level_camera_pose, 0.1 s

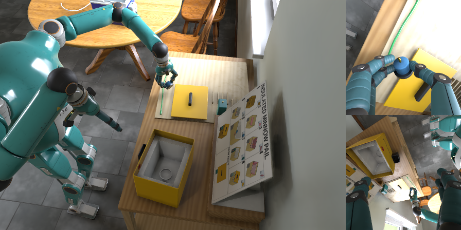R -233 719 579, 16 95 27, -86 0 50, 126, tips 0 -75 146, 12 74 147, -12 74 147. L -21 1049 1090, 14 98 12, 92 -18 35, 25, tips 0 19 145, 12 -25 146, -12 -22 147. Base. Camera 1942, 0 77 64, 100 0 0
R442680395516595527414500550126t500500500i500500500m500500500 L495762522514598512592482535025t500500500i500500500m500500500 B500500500

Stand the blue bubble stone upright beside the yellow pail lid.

L496761524512596524595481525011t500491496m500515495
